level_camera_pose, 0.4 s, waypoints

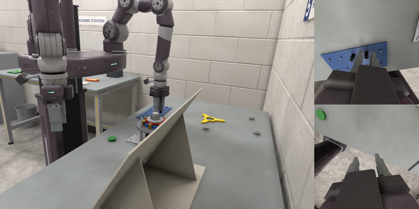R -281 262 587, 0 100 0, 22 0 -98, 50. L 24 364 1045, -1 100 0, -73 -1 -69, 24. Base. Camera 409, 1 31 95, 100 -4 0
R430566397500600500522500402050 L506591511499600500427499431024 B500500500

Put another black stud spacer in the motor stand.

L506592511499600500427499432024
